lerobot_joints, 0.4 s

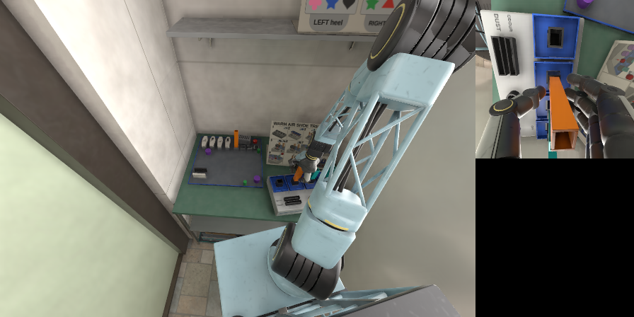R joints 42 30 8 132 -3 15 -27, 464 -268 160, 8 1 -100, 99 -11 7, 33, tips 0 -29 176, 30 31 178, 0 26 179, -30 31 178. Torso joints 605. Base. Camera 15 186 952, 62 -14 -77, -22 -98 0
{"j1.pos": 42.5, "j2.pos": 29.5, "j3.pos": 8.0, "j4.pos": 132.3, "j5.pos": -3.1, "j6.pos": 15.3, "j7.pos": -26.5, "grip.pos": 21, "thumb_x.pos": 0.0, "thumb_y.pos": -29.4, "thumb_z.pos": 176.3, "index_x.pos": 30.3, "index_y.pos": 30.7, "index_z.pos": 178.1, "middle_x.pos": 0.0, "middle_y.pos": 26.5, "middle_z.pos": 178.6, "ring_x.pos": -30.3, "ring_y.pos": 30.7, "ring_z.pos": 178.0, "t1.pos": 605.2, "forward.pos": 0.0, "left.pos": 0.0, "turn_left.pos": 0.0}

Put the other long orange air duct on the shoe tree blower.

{"j1.pos": 44.3, "j2.pos": 21.5, "j3.pos": 10.1, "j4.pos": 131.6, "j5.pos": -1.5, "j6.pos": 24.0, "j7.pos": -27.5, "grip.pos": 23, "thumb_x.pos": 0.0, "thumb_y.pos": -30.6, "thumb_z.pos": 176.3, "index_x.pos": 30.3, "index_y.pos": 28.3, "index_z.pos": 178.1, "middle_x.pos": 0.0, "middle_y.pos": 27.6, "middle_z.pos": 178.6, "ring_x.pos": -30.3, "ring_y.pos": 28.4, "ring_z.pos": 178.1, "t1.pos": 605.3, "forward.pos": 0.0, "left.pos": 0.0, "turn_left.pos": 0.0}
